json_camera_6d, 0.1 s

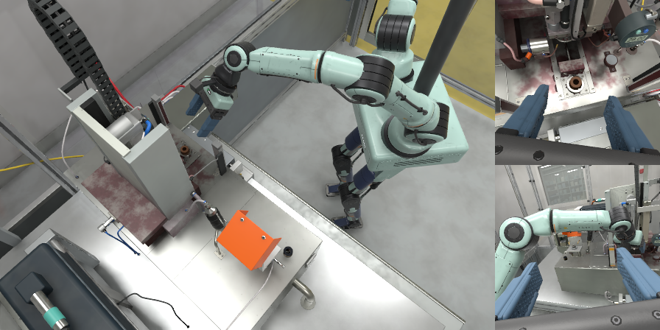R 207 -445 942, -41 84 -35, -91 -34 24, 94. L -136 -117 1016, -54 63 56, -44 -78 45, 70. Camera 955, -5 -47 -88
{"right": {"position": [0.207, -0.445, 0.942], "rotation": [-0.080, -0.414, -0.907, -0.910, -0.341, 0.236], "gripper": 0.094}, "left": {"position": [-0.136, -0.117, 1.016], "rotation": [-0.718, 0.011, -0.696, -0.445, -0.776, 0.447], "gripper": 0.070}}

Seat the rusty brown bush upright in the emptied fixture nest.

{"right": {"position": [0.207, -0.445, 0.942], "rotation": [-0.080, -0.414, -0.907, -0.910, -0.342, 0.236], "gripper": 0.094}, "left": {"position": [-0.126, -0.127, 1.006], "rotation": [-0.720, 0.013, -0.694, -0.446, -0.775, 0.448], "gripper": 0.070}}
